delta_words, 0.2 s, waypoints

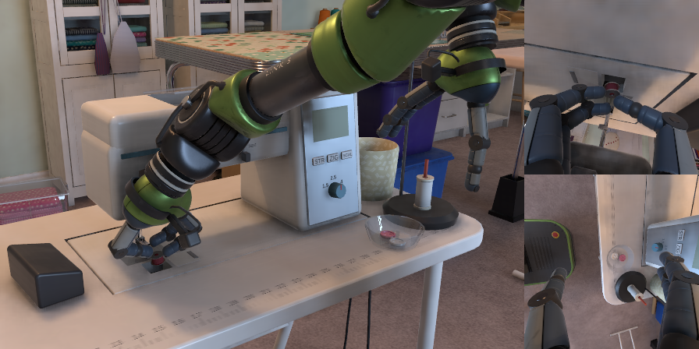R 229 226 768, -30 95 11, -59 -28 75, 126, tips 0 -75 146, 12 74 147, -12 74 147. L -152 372 752, -17 87 46, -82 13 -56, 5, tips 0 11 130, 12 -16 131, -12 -7 130. Camera 391, 0 32 95, 100 -1 0

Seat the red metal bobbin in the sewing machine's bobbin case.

R right 0 L right 0 close 5t500497498i500505498m500500500
